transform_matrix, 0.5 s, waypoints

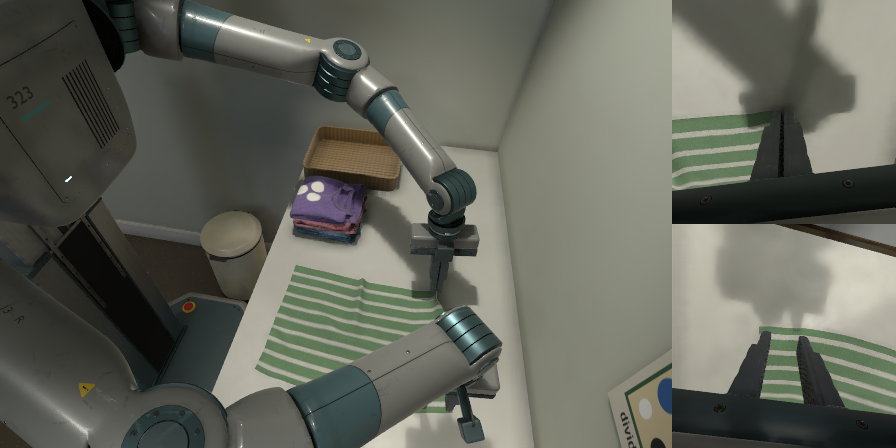R 746 -172 64, 5 6 -100, -99 -9 -6, 33. L 745 91 34, 8 -11 -99, 99 9 7, 2. Base. Camera 623 -424 772, -14 66 -74, 98 19 -1
right matrix: 0.090 -0.995 0.053 0.746 -0.994 -0.087 0.061 -0.172 -0.056 -0.058 -0.997 0.064; gripper: 0.033
left matrix: -0.076 0.994 0.081 0.745 0.990 0.085 -0.111 0.091 -0.118 0.072 -0.990 0.034; gripper: 0.002
base: 0.000 0.000 0.000

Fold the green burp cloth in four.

right matrix: 0.082 -0.996 -0.020 0.771 -0.996 -0.083 0.042 -0.154 -0.043 0.016 -0.999 0.037; gripper: 0.028
left matrix: -0.077 0.994 0.082 0.758 0.990 0.086 -0.111 0.083 -0.118 0.073 -0.990 0.034; gripper: 0.000
